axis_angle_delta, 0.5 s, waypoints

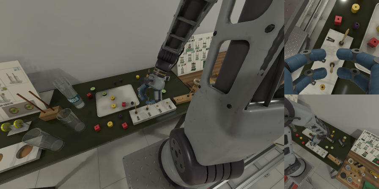R 582 31 120, -22 47 -85, 91 42 0, 15, tips 18 -16 131, 18 16 130, -18 16 130, -18 -16 131. Base. Head -21 48. Camera 305 162 519, 62 -24 -75, -36 -93 0

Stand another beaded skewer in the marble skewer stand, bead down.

position: -0.1 0.0 1.2; gripper: 1.6; thumb: 0.0 0.0 0.0; index: 0.0 0.0 0.0; middle: 0.0 0.0 0.0; ring: 0.0 0.0 0.1
